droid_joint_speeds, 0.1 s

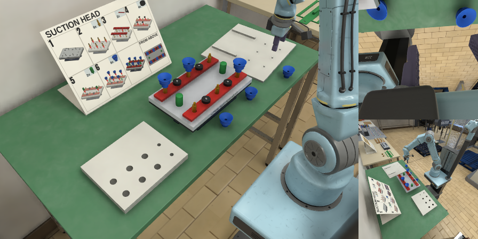R joints 23 21 -23 113 -5 57 -75, 384 -291 181, 0 0 -100, 13 -99 0, 61. Torso joints 530. Base. Camera 31 583 769, 46 -50 -73, -74 -67 0

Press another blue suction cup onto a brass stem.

[0.51, 0.29, -0.02, -0.32, 0.12, 0.10, -0.42, 0.15, 0.000, 0.000, 0.000, 0.00]
